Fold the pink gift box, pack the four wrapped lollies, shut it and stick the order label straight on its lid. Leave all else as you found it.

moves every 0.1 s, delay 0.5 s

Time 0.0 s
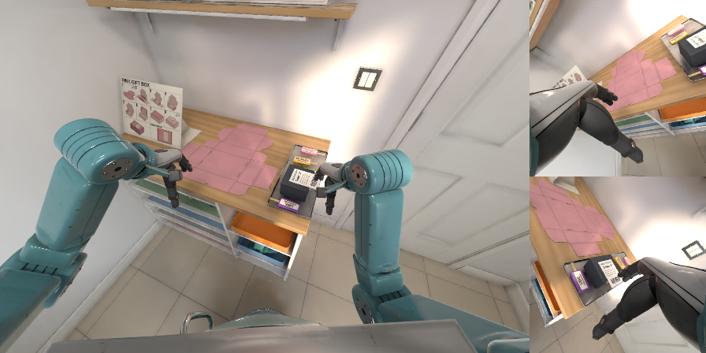C548 R539603324500600500495500600096t515488623i521606624m504606625e557611259 L443590321500600500504500400096t515512623i521394624m504394625e398590268

hold
B501502499
B502508496
B504515493
B507523489
B509530486
B511537483
B512543480
B514548477
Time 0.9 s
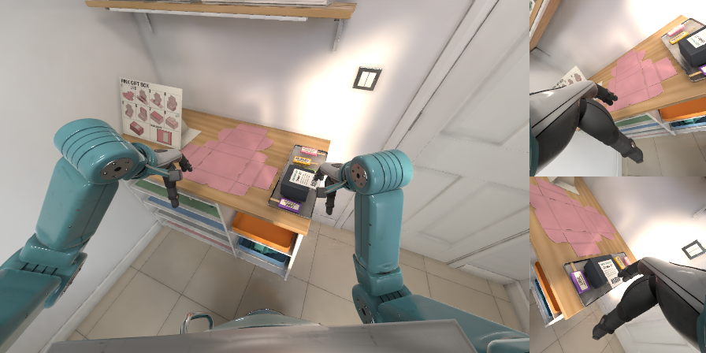C548 R539603324500600500495500600096t515488623i521606624m504606625e557611259 L443590321500600500504500400096t515512623i521394624m504394625e397590268

B516553474
B518557472
B519561471
B519563470
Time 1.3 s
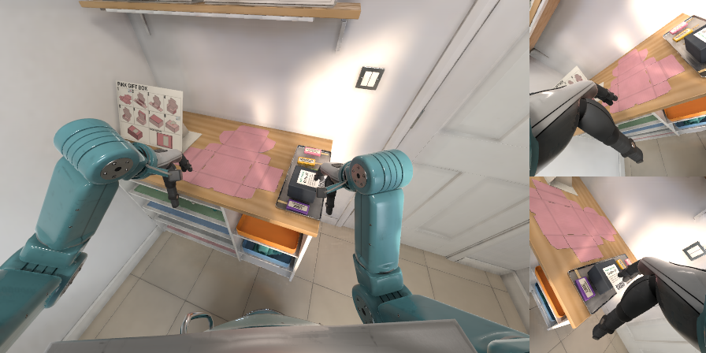C548 R539603324500600500495500600096t515488623i521606624m504606625e557611259 L443590321500600500504500400096t515512623i521394624m504394625e397590268

B520565469
B520565469
B520565469
B520565469
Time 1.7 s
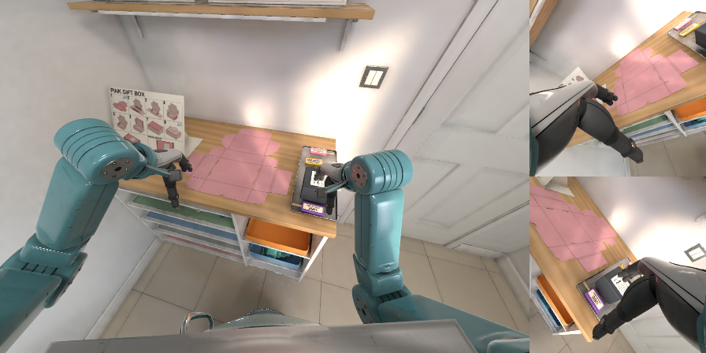C548 R539603324500600500495500600096t515488623i521606624m504606625e557611259 L443590321500600500504500400096t515512623i521394624m504394625e398590268

B520563469
B519560471
B517557473
B516553475
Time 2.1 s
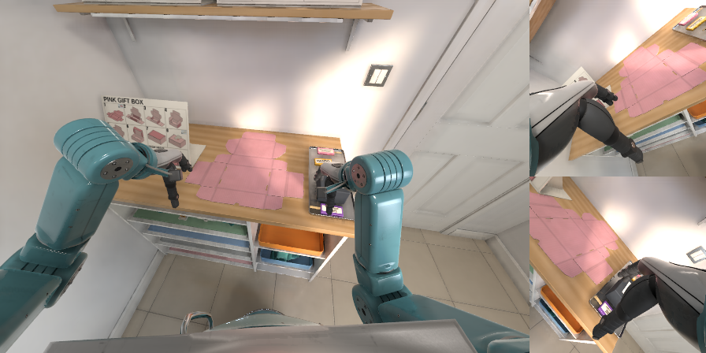C548 R539603324500600500495500600096t515488623i521606624m504606625e557611259 L443590321500600500504500400096t515512623i521394624m504394625e398590268

B514548477
B512543479
B511537482
B509530486
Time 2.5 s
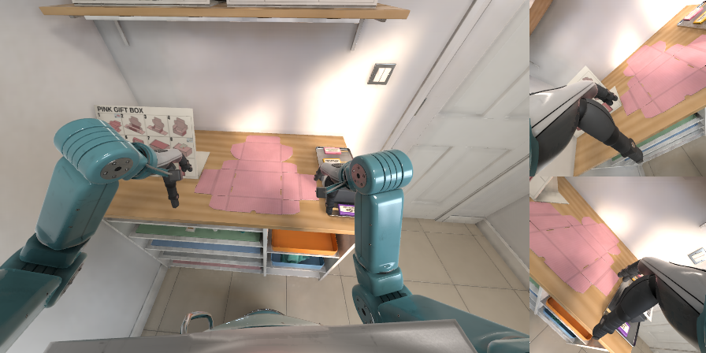C548 R539603324500600500495500600096t515488623i521606624m504606625e558611259 L443590321500600500504500400096t515512623i521394624m504394625e398590268

B507522489
B504515493
B502508496
hold
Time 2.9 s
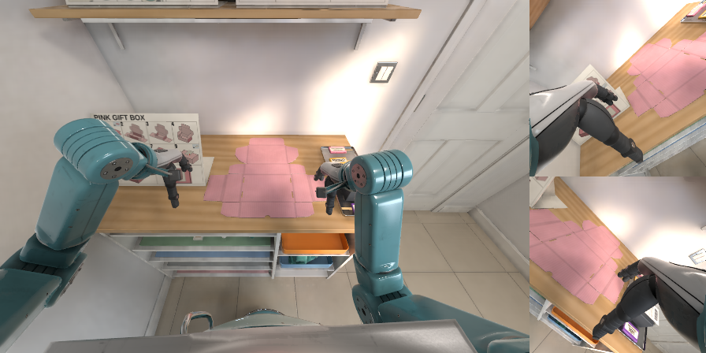C548 R539603324500600500495500600096t515488623i521606624m504606625e558611259 L443590321500600500504500400096t515512623i521394624m504394625e398590268

hold
hold
hold
hold
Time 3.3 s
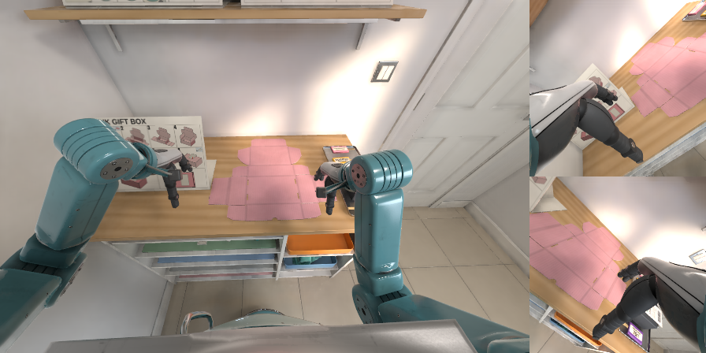C548 R539603324500600500495500600096t515488623i521606624m504606625e558611259 L443590321500600500504500400096t515512623i521394624m504394625e398590268

R499498508500489500500e516496509 L507502508500511500500e491491502
R498496516500478500500e532490518 L515503517500522500500e484482504
R499496520500474500500e539486522 L518504521500526500500e486481506
R499496521500473500500e537483521 L517503521500526499500e495488507
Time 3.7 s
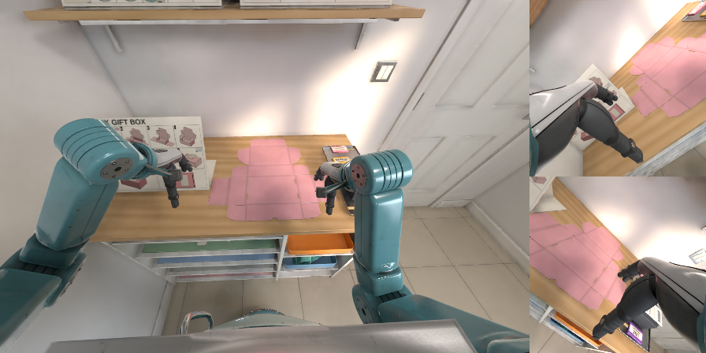C548 R539603324500600500495500600096t515488623i521606624m504606625e557611259 L443590321500600500504500400096t515512623i521394624m504394625e398590268

R499495520500473501500e526483520 L517503520500527499500e502493509
R499494520500473501500 L518503520500527499500
R498495520500473501500 L518503520501526499500
R497495521500473501500 L517503520501526500500
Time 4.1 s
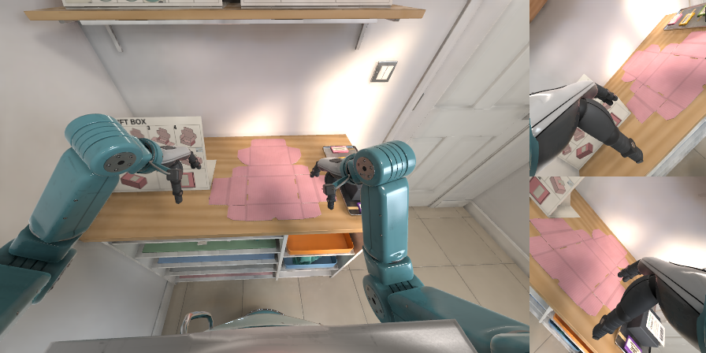C548 R539602329501600500471500596096t515488623i521606624m504606625e568608265 L448591326500600500480500402096t515512623i521394624m504394625e393584270

R497495520501473501500 L517504519500526500500
R498495520501473500500e512476523 L518504520500526499500
R499496520500474500500e510473524 L518504520501527499500
R499496520500474500500 L518503519501527500500
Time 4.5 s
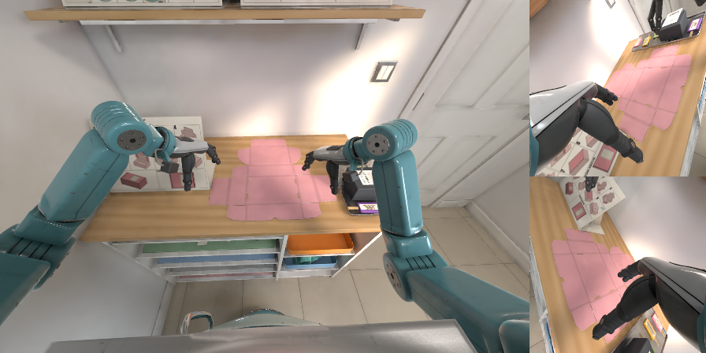C548 R538600338501600500436501577096t515488623i521606624m504606625e576601274 L456592335500600499444500417096t515512623i521394624m504394625e396581274

R498496520500474501500 L517503518500526500500
R498496520501474501500 L517503518500526500500
R498497520501473500500 L518503520501526500500
R498497519500475499500 L517502519501524500500
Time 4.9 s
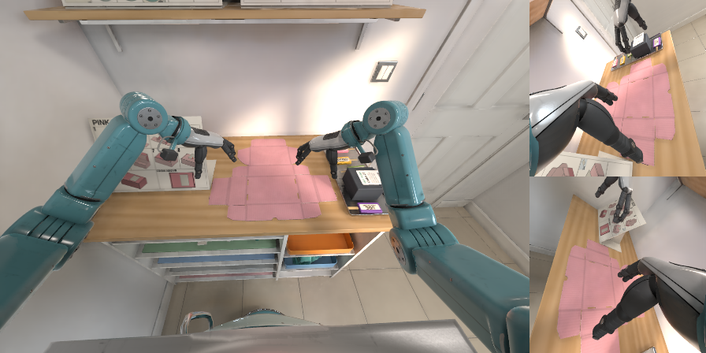C548 R537598346501600500411501546096t515488623i521606624m504606625e579591284 L463594343500600499416500445096t515512623i521394624m504394625e403578282

R498497512500485500500 L510501511501515500500
R499499504501495500500 L503501504
hold
L500500500500500500500
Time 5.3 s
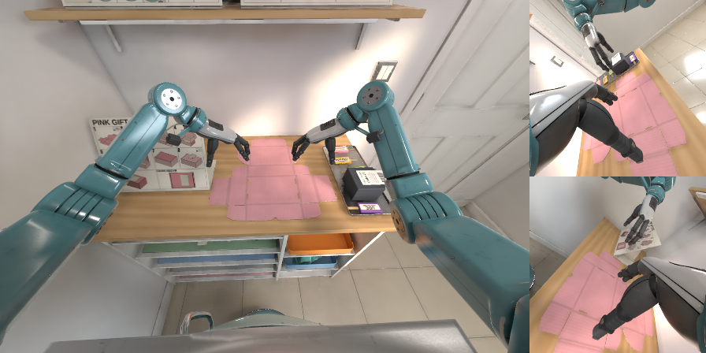C548 R536597355500600500400500508096t515488623i521606624m504606625e576578295 L471596351500600499402500481096t515512623i521394624m504394625e415571292

L500500500
hold
L499500500
R500503500e499503501 L499504502e502504501
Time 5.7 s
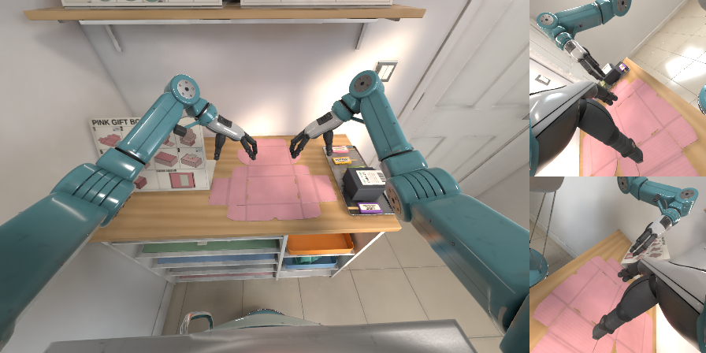C548 R536596358500600501400500494096t515488623i521606624m504606625e573572299 L474596354500600500400500494096t515512623i521394624m504394625e421567295

R500509501e499509502 L499511502e503512501
R500517501499500500500e500517502 L500518501e503521502
R500522501e501523502 L500522501e502526502
R500527501e502526501 L500527501e501529502
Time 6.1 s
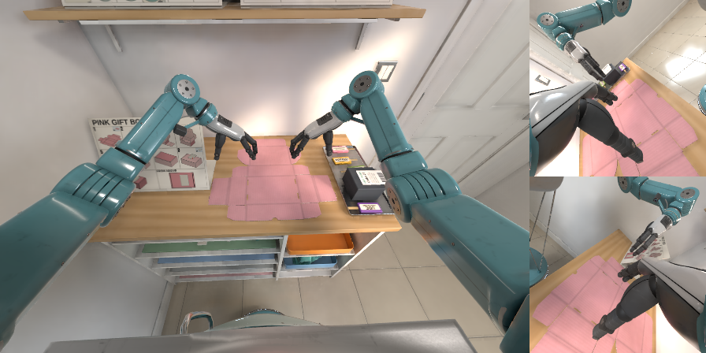C548 R536596358500600501400500495096t515488623i521606624m504606625e573572298 L474596354500600500400500495096t515512623i521394624m504394625e421567295

R500525500e502526501 L501525500e500527502
R500521500e502524502 L501521500e500525502
R500519500e502523502 L500519500e499524503
R500519500e502523503 L500519500e499524503
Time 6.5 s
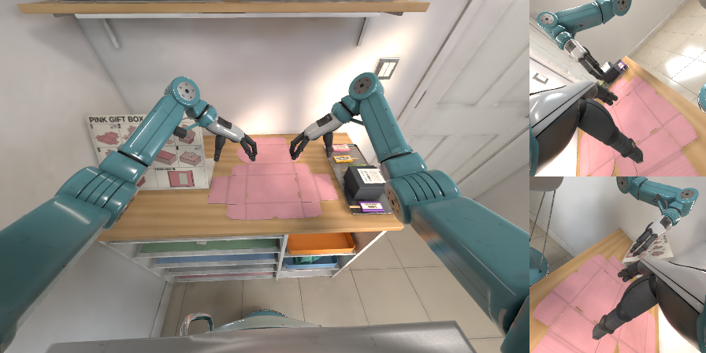C548 R536597357500600500400500495096t515488623i521606624m504606625e573573298 L473597353500600499400500495096t515512623i521394624m504394625e422569294

R500520500e502524503 L499520500e499524503
R500519500e503523503 L500519500e499524503
R500520500e503524503 L500520500e498524503
R501520500e503524503 L500520500e498524504
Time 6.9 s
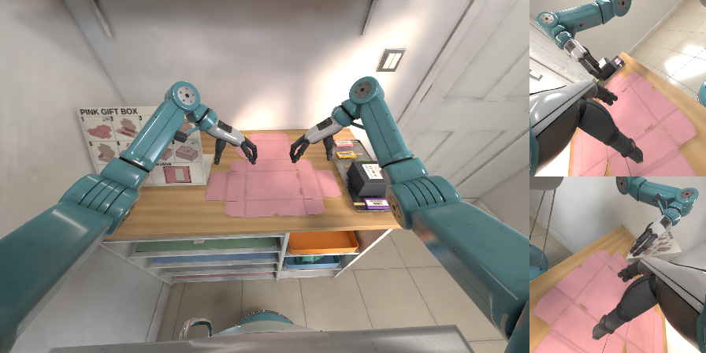C548 R536598355500600500400500495096t515488623i521606624m504606625e574575296 L474599351500600500400500495096t515512623i521394624m504394625e422572292

R500521500e503525503 L500521500e498525504
R500520500e503525503 L500520500e498525504
R500520500e503525503 L500519500e498525504
R500519500e504524503 L500519500e498525504
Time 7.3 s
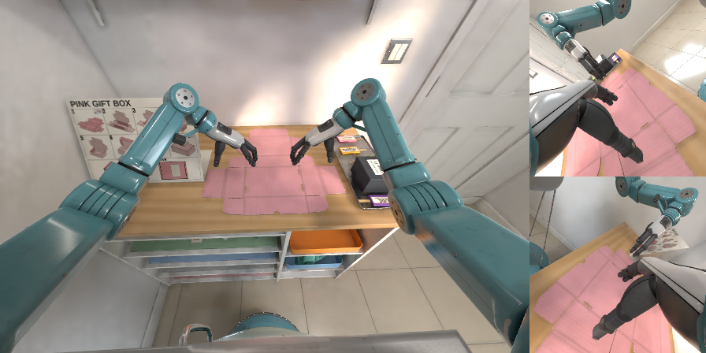C548 R536598352500600500400500495096t515488623i521606624m504606625e575577294 L474598348500600500400500495096t515512623i521394624m504394625e421574291

R500516499e504523504 L500517499e498524505
R500511499e504519505 L500511499e498520505
Re504509503 Le499510504
R500500500
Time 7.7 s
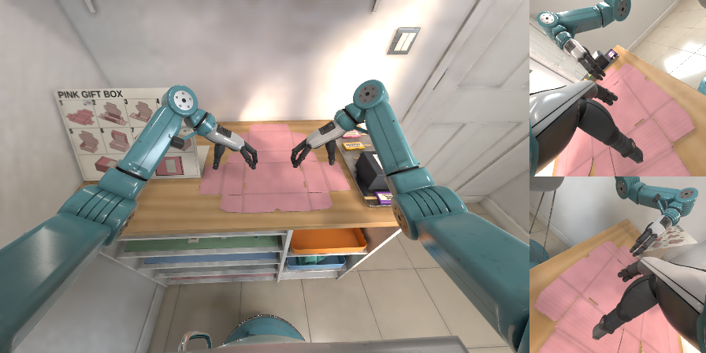C548 R536598349500600500400500495096t515488623i521606624m504606625e576578292 L474598345500600500400500495096t515512623i521394624m504394625e420576289

hold
R500501500500500500500
hold
R500503500 L500502500
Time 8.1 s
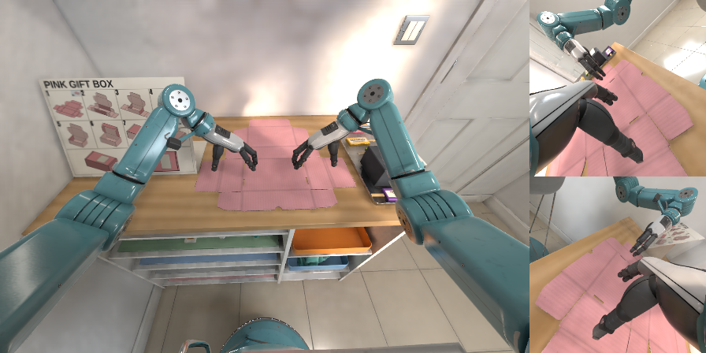C548 R536595345500600500400500494096t515488623i521606624m504606625e578579290 L474595342500600500400500494096t515512623i521394624m504394625e420576287

R500515499e507504495 L503514500
R501529498500501500500e510509490 L506529501500501500500
R501533498 L506534501
R500528499500501500500 L504528500
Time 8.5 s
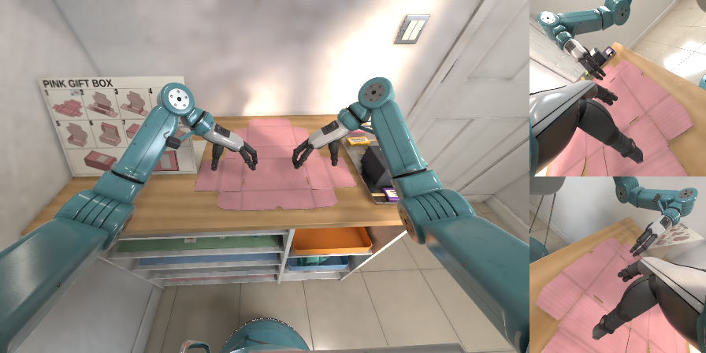C548 R536595345500600500400500494096t515488623i521606624m504606625e579578290 L474595342500600500400500495096t515512623i521394624m504394625e420576287

R500521500 L502521499
R500515500 L501515499
R500509497 L500509498
R501504494 L500504495
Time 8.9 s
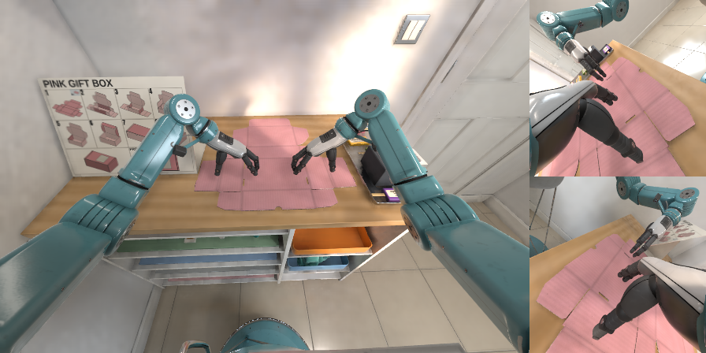C548 R536605345500600500400500495096t515488623i521606624m504606625e581582287 L476605342500600499400500496096t515512623i521394624m504394625e421580286

R501504488 L501504488500501501500
R502503481 L501503482
R502503477m502499501 L501503478
R502503478m502498501 L501503478m502501501
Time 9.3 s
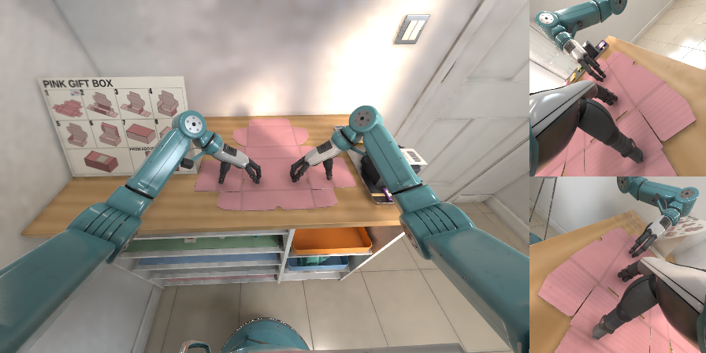C548 R536611345499600500400499496096t515488623i521606624m503606625e581584286 L477611342501600500400501495096t515512623i521394624m504394625e421583284

R502503478 L502503479m502502501
R503503478m502497501 L502503479
R503503478m503496501 L502503478m502503501
R502503479 L501503479m502503501
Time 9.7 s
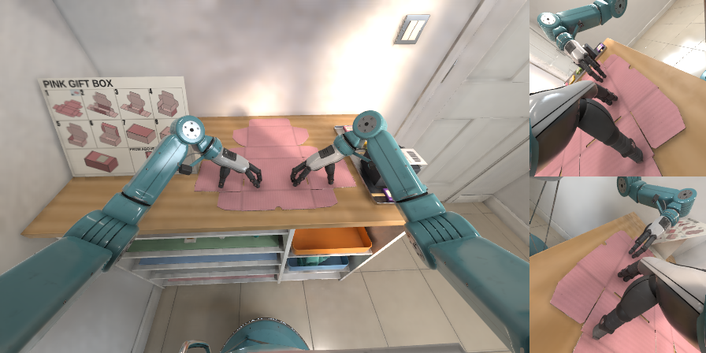C548 R537611338499600501400499496096t515488623i521606624m503608625e585588281 L477611336501600501400501496096t515512623i521394624m503392625e419586280

R502500485m502496501 L500501485
R503496491m502496501 L498497491m502504501
R506486491m501496501e514492500 L494486490499500500500
R511477486500500501500m499500500e522488497 L489476485499500499500m500501500
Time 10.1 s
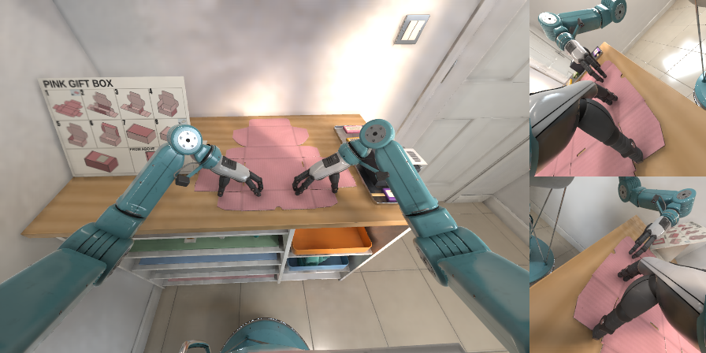C548 R538611330499600501400499497096t515488623i521606624m504608625e589592275 L478611327501600501400501496096t515512623i521394624m503392625e415590276

R521479478500500505500m498502500 L481478477500500496500m499499500
R529489473499499508500 L475487471500500493500m499498500
R527496475499499507500 L476495472499500493500
R519497480499500505500 L481498478499501495500
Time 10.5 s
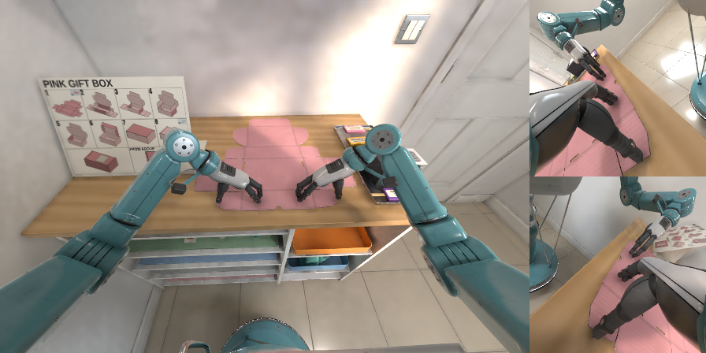C548 R539608324500600500400500496096t515488623i521606624m506604626e592591272 L477609322501600500400501496096t515512623i521394624m505395626e413591274

R512498488499500503500 L488499487500501497500
R507499494 L494500493
R504500498 L497500497
R501500499 L499500500
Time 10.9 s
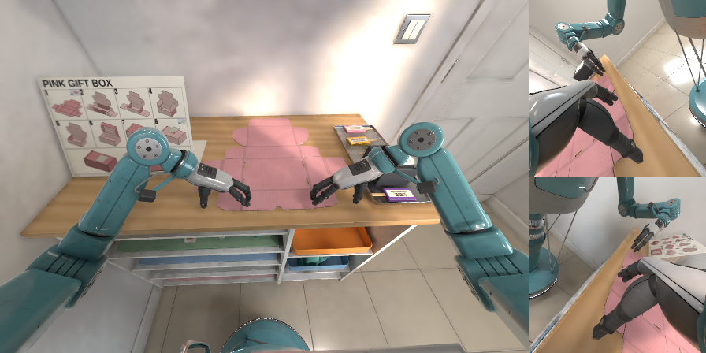C548 R549602314491600500400491496096t515488623i521606624m504606626e603590263 L469602311509600501401509496096t515512623i521394624m504394626e403593266

hold
hold
hold
Li499500500m500505500
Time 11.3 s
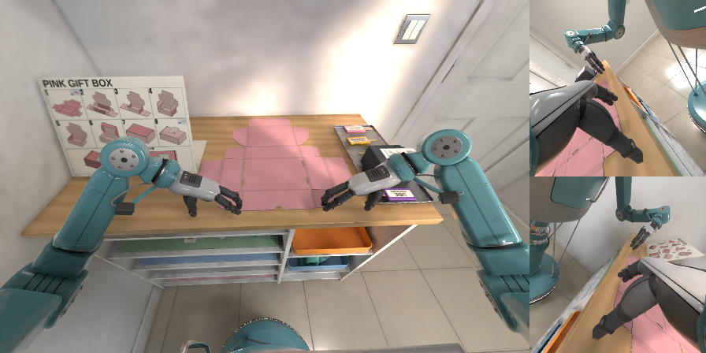C548 R552601311488599500401488496096t515488623i521606624m504606626e606590259 L465602307512599501401512496096t515512623i521394624m504394626e400594261

Li497500500m500526496
Li496500500m500552477
Li496500500m501550458
Li497500500m503531456
hold
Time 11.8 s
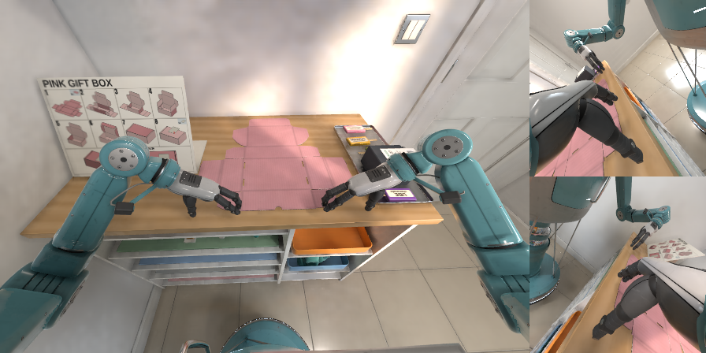C548 R552601311489599500401489496096t515488623i521606624m504606626e606590259 L465602307512599500401512496096t515512623i521394624m504395626e400594261

hold
Lm500501497
hold
Ri499500500m500495500
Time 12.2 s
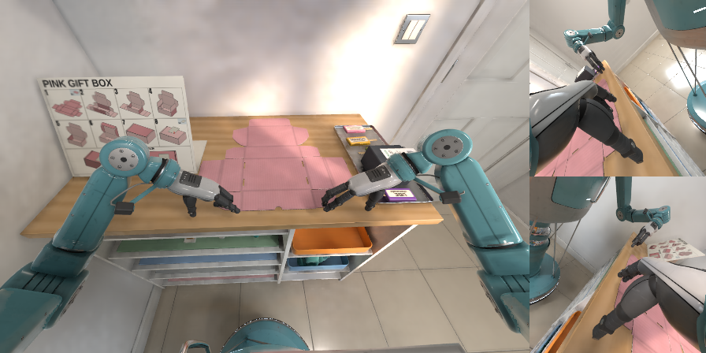C548 R552601311489599500401489496096t515488623i521606624m504606626e606590259 L465602307512599500401512496073t515512623i516395624m506453585e400594261

Ri497500500m500474496
Ri496500500m501448477
Ri495500500m502450458
Rm502469456
hold
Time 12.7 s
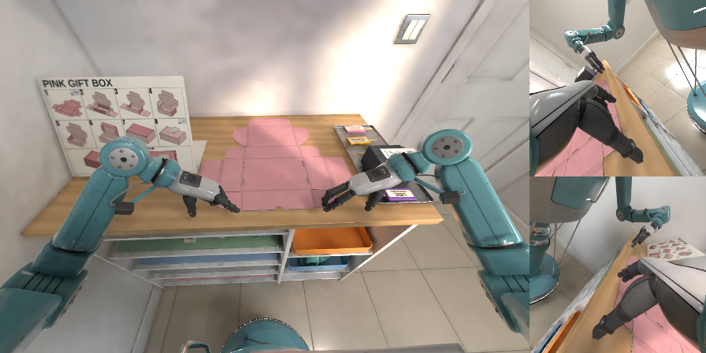C548 R552601311489599500401489496096t515488623i521606624m504605626e606590259 L465602307512599500401512496071t515512623i516396624m506456575e400594261

hold
Rm500499497
hold
Rm500500499
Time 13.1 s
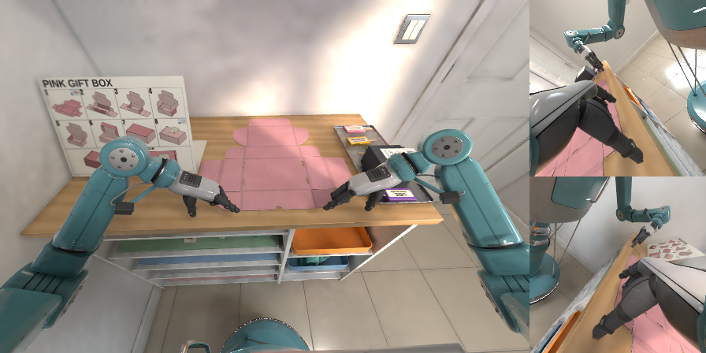C548 R552601311489599500401489496073t515488623i516605624m506546585e606590259 L465602307512599500401512496071t515512623i516396624m506456575e400594261

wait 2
R500501509t500501500i500496501 L499502509t500499500i500502500
R500503518t500506502i500488502 L498505518t500494501i500507501
R499505523t500511501i500484498 L498506522t500489501i500512501
R498506522t500514500i500486494 L498506522t500486500i500508499
R498505521t500511497i500489487 L498505522t500487496i500505498
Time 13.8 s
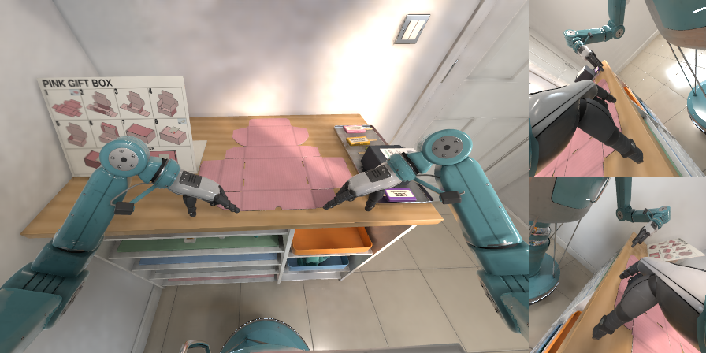C548 R552601311489599500401489496072t515488623i515605624m506544574e606590259 L465602307512599500401512496071t515512623i516396624m506456575e400594261

R498505522t500509493i501490485 L498505521500499499500t500488489i500507490
R497508522t500511486i500496492 L499508521t500488484i500511482
R496512520t501510487i500500498 L500511520t501491491i500508491m500500499
R494518513t500507500i501494497m500500499 L503518513t500491499i501509496m500500497
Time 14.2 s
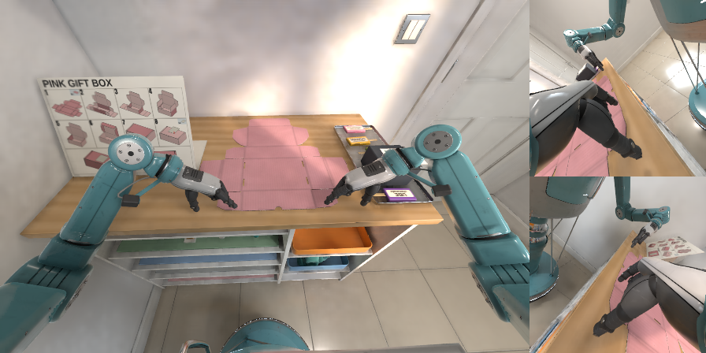C548 R552603318488599499401488496055t515496625i515590624m506544574e603589265 L464604314512599500401512496056t515504624i516408627m506456575e402593265

R493522505t499498501i500498498m500499500 L505523505t500499497i500501496m500500499
R494518500t499500499i500499500m500499500 L505519500t499497498i500504498
R496511499t500509492i501495498m500500498 L504511499t500490496i501509497m500500498
R495506499t501516492i502488495m500500497 L505505500t500503500i500498499m500500501
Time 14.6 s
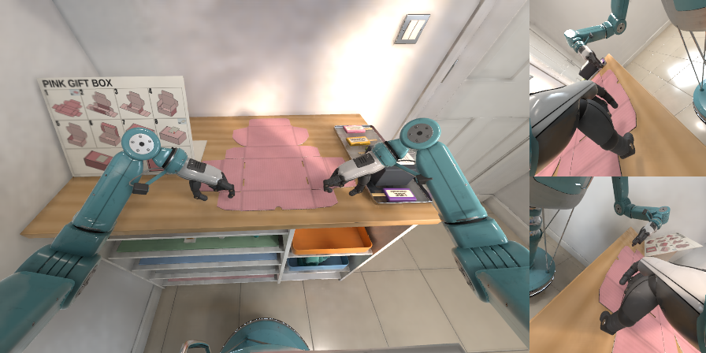C548 R551606327488599499401488496035t516512614i516579609m506544574e599588271 L464607324513599500401513496033t516486611i516421612m506456575e405591269

R493503500t501499497i500503500m500501501 L507503501t500505498i500495498
R492501500m500500502 L509502501t499508499i499493499
R490501500500500501500t500493500 L509502501t500505499
R493500500t499496499 L507501500
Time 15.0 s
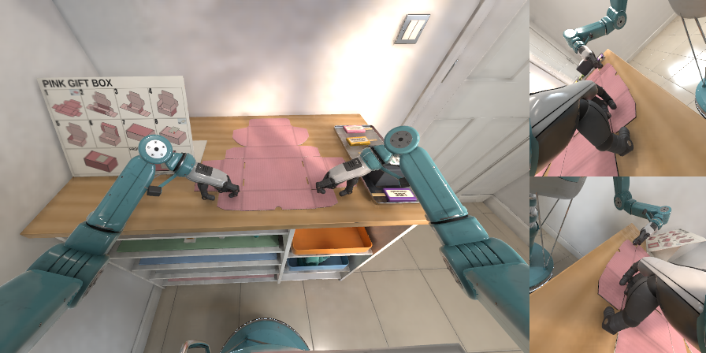C548 R549613329489599499401489496030t515514611i516576608m506543574e597590270 L466614326513599500401513496025t516481609i516426610m506456573e407593268

R496499499t499499499 L506500500
R497495499 L505496500
R497490500t500502499 L504491500t500498498
R495484500 L506484500t500497498
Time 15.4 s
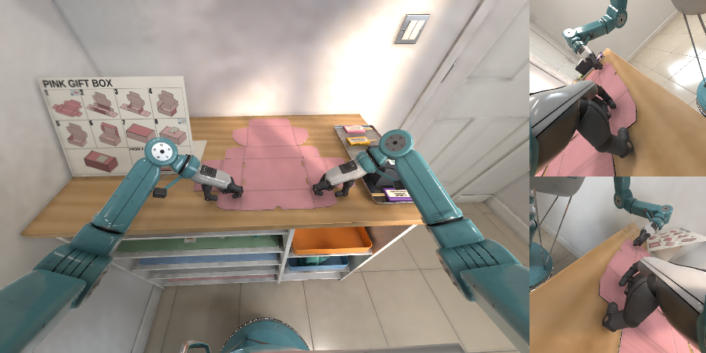C548 R546615329489599500401489496029t516516607i516577608m506543574e595591271 L468615326512599500401512496030t516485607i516423608m506456574e408593269

R492481499t499503498 L508481500t499496498
R488479499t499504498 L513479499t499495497
R483479499t499505498 L517478499
R478481499t499506498 L523479500t499494497
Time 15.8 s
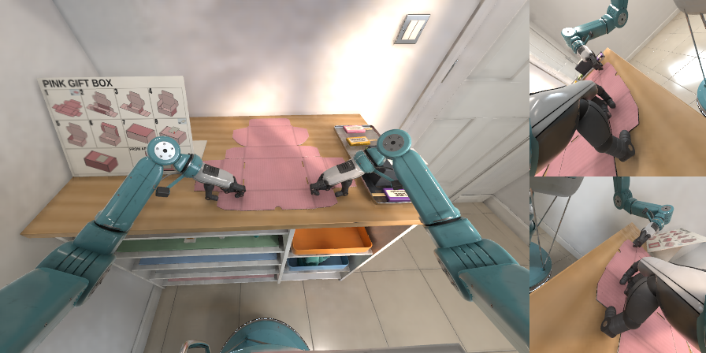C548 R545613329488599500401488496033t516513608i516578608m506543574e595591271 L469614326512599500401512495034t516488608i516422608m506456574e409593270

R473485499t499506498 L528484500t499495497
R470492499499499502500t499505498 L531491501499501498500t499496497
R470500499499499504500 L530499502499501496500
R474508499499500510500t500500499 L526506502500500490500t500502500e517512495
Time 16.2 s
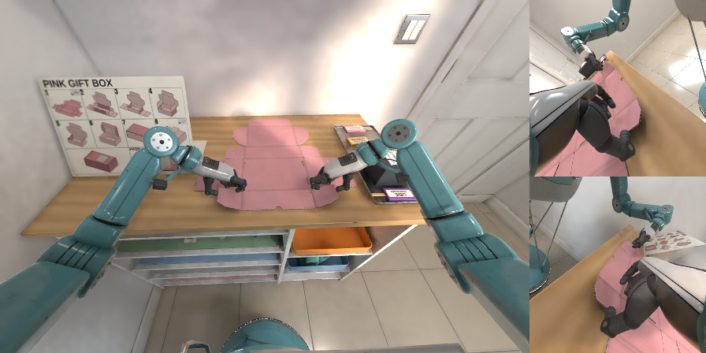C548 R542605329489599500401489496033t516513608i516578608m506543574e594588275 L471606327512599501401512495033t516487608i516422608m506456574e410590274

R479514499499500516500t500497500 L522512502500500485500
R484517500498500519500 L517516502500500482500t500506501
R485514501499500520500t501495502 L515514502500500480500t501505501
R488510500500500520500t501496501 L511509500501500480500t501505501
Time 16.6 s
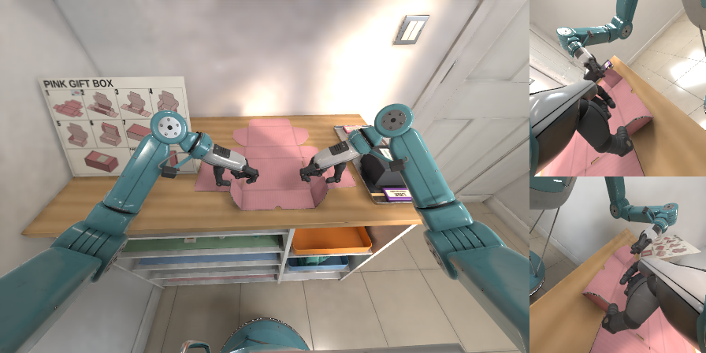C548 R532597329488599500401488496026t515520605i516578608m506543574e589588280 L482598327513599501401513496025t515479605i516422608m506456574e417588279

R492511500499500519500t501496501 L509510500501500481500t501504500e503515483
R495514500499500517500 L506514500501500483500e498512484
R497515500499500514500t500498500 L502516500501499485500e499511485
R498509500500500509500 L501511500500499491500
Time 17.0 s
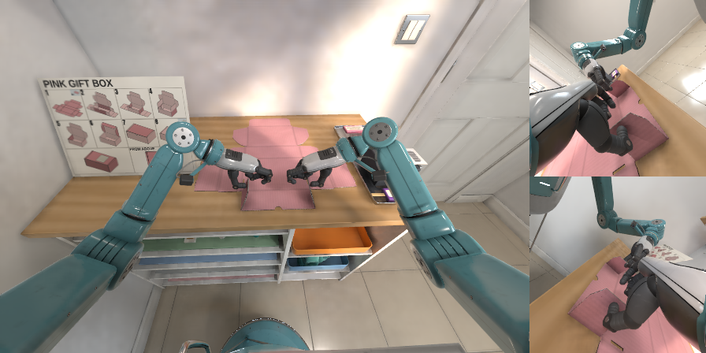C548 R523602328466594498406466496027t515519606i516578608m506543574e585595273 L492602327534594501406534496027t515482606i516422608m506456574e422596272

R500502500500500502500 L501503500500500498500t500501499
R502491500500500493500 L499491500500501507500
R504481500500500486500 L496481500499500514500
R508482500501500483500t500500499 L493482500499500517500
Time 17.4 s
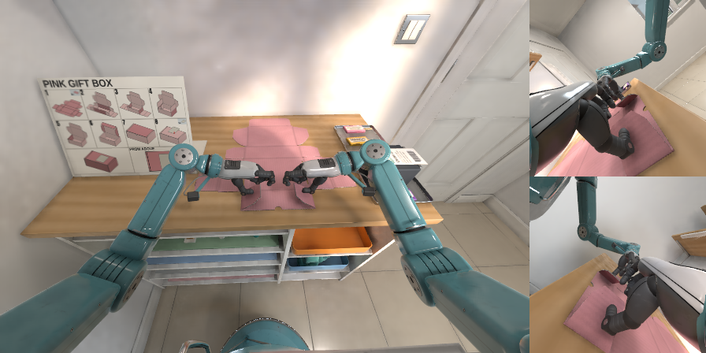C548 R519606328443582498418443496031t516515607i516578608m506543574e581601268 L496606327557582502418557497030t516485607i516422608m506456574e422601266

R511490500501500482500t500501500 L489490499499500518500t500500499
R515496501501500481500 L486496499499500518500t500499500
R517499501501500481500 L484499499499500518500
R518503499500500482500 L481502498499500518500
